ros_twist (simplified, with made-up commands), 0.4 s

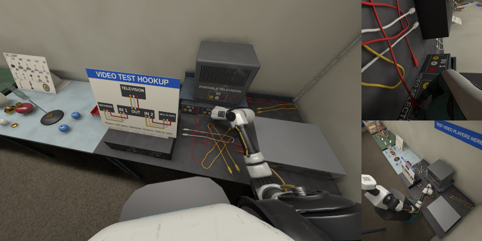R 534 -312 51, 61 -21 -77, 33 95 0, 0, tips 16 37 124, 16 55 125, 6 45 63, -10 43 56, -22 42 51. Base. Head -9 52. Camera 76 -15 661, 59 -9 -80, -15 -99 0

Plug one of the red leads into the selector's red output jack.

twist: {linear: {x: -0.007, y: 0.005, z: -0.001}, angular: {x: 0.00, y: 0.00, z: 0.00}}
gripper: {position: 0.000}
thumb: {thumb_x: -0.005, thumb_y: -0.008, thumb_z: 0.005}
index: {index_x: -0.002, index_y: 0.005, index_z: 0.003}
middle: {middle_x: 0.000, middle_y: 0.000, middle_z: 0.003}
ring: {ring_x: 0.001, ring_y: -0.001, ring_z: 0.003}
little: {little_x: 0.001, little_y: 0.000, little_z: 0.003}
cmd_vel: {linear: {x: 0.000, y: 0.000}, angular: {z: 0.000}}
head: {pan: 0.00, tilt: 0.00}
